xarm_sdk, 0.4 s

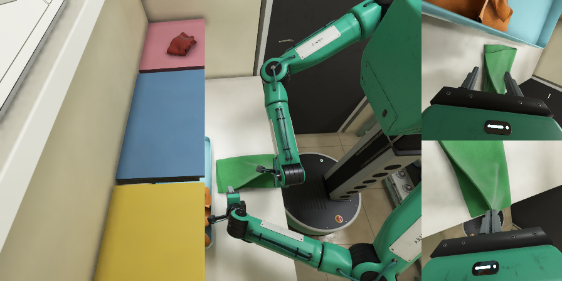R 423 112 118, 5 -43 -90, -3 -90 42, 3. L 616 205 90, 9 -67 -74, 0 -74 67, 60. Base. Camera 631 468 1027, 6 -50 -86, -100 2 -8
right.set_servo_cartesian([423.5, 111.7, 117.6, 154.8, -3.5, -0.1])
right.set_gripper_position(21)
left.set_servo_cartesian([616.5, 205.3, 89.8, 137.9, -3.7, 3.6])
left.set_gripper_position(461)
base.move(0.0, 0.0, 0.0)

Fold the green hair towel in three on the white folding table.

right.set_servo_cartesian([424.1, 107.6, 122.7, 156.2, -3.8, 1.3])
right.set_gripper_position(16)
left.set_servo_cartesian([613.9, 201.0, 88.1, 137.4, -3.5, 4.2])
left.set_gripper_position(484)
